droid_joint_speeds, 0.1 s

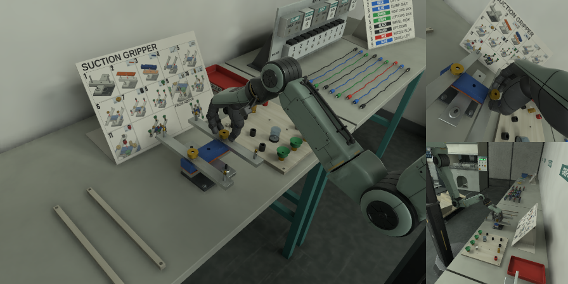R joints 73 12 106 3 -78 -8, 277 -534 108, -2 -6 -100, 42 -91 4, 33, tips 19 30 149, 30 82 150, 8 82 149, -13 49 80. Torso joints 749. Base. Camera 611 143 669, -32 -71 -62, -93 36 6

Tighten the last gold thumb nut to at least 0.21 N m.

[0.34, 0.21, -0.30, 1.01, -0.30, -1.46, 0.72, 0.000, 0.000, 0.000, 0.000, 0.000, 0.000, 0.000, 0.000, 0.000, 0.000, 0.000, 0.000, 0.000, 0.000, 0.000, 0.00]
